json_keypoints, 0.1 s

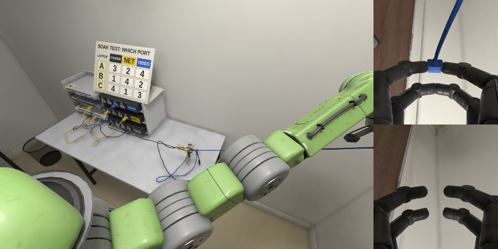R 510 -420 1198, 50 -35 -79, 57 82 0, 20, tips 18 -18 131, 18 18 130, -18 18 131, -18 -18 131. L 626 -385 1264, 27 -74 -62, 94 34 0, 14, tips 18 13 130, 18 -17 130, -18 -5 131, -18 5 131. Base. Head 25 41. Camera 111 22 1600, 68 32 -66, 42 -91 -1
{"right": {"points": [449.5, -378.5, 1293.1, 498.2, -436.9, 1198.1, 521.4, -403.8, 1198.2], "thumb": [18.4, -17.9, 130.7], "index": [18.4, 18.5, 130.2], "middle": [-18.4, 17.7, 130.9], "ring": [-18.4, -18.2, 130.6]}, "left": {"points": [593.3, -296.8, 1338.4, 641.8, -379.6, 1264.2, 609.5, -391.3, 1264.2], "thumb": [18.1, 13.2, 129.8], "index": [18.4, -17.1, 130.3], "middle": [-18.4, -4.9, 131.2], "ring": [-18.4, 4.9, 130.9]}, "base": [0.0, 0.0, 0.000], "head": [0.434, 0.721]}

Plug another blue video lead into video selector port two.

{"right": {"points": [449.5, -368.3, 1296.3, 498.1, -427.6, 1201.8, 521.5, -394.1, 1201.6], "index": [18.4, 18.6, 130.3], "middle": [-18.4, 17.6, 131.0], "ring": [-18.4, -18.8, 130.5]}, "left": {"points": [594.0, -286.6, 1341.2, 635.9, -372.3, 1267.7, 617.1, -379.2, 1267.8], "thumb": [18.3, 1.1, 122.3], "index": [22.4, 1.9, 119.4], "middle": [-18.4, 16.9, 114.9], "ring": [-18.4, -16.1, 115.1]}, "head": [0.433, 0.722]}
